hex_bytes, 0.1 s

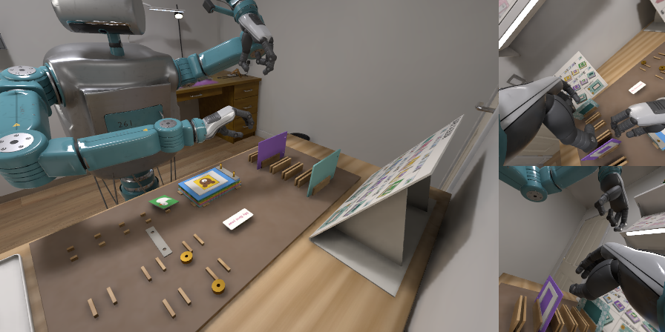R -9 259 650, 65 57 50, 60 -79 12, 24, tips 15 28 125, 21 66 125, 4 66 126. L 21 97 647, -1 100 -2, -72 1 70, 35, tips 16 -12 111, 16 -81 112, 6 -44 74. Base. Camera 1230, 2 52 86, 100 -4 0

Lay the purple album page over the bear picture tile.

7C67E38597FE8AAA54BFB800800800800800800800800800800800800800800800A2D800800800800800800800800800800800800
